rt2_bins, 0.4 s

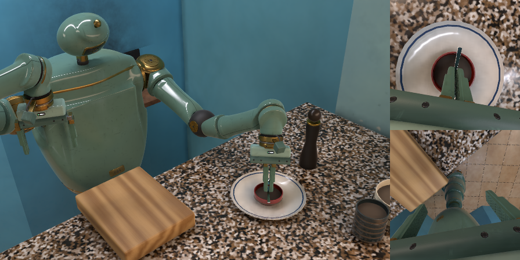R 305 -249 234, 0 0 -100, -42 -91 0, 110. L 638 230 45, 29 -29 -91, -71 -71 0, 4. Camera 1272 -523 851, -67 52 -53, 63 78 -3

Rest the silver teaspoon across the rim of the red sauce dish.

0 128 128 128 128 128 128 0 129 128 127 130 128 128 181
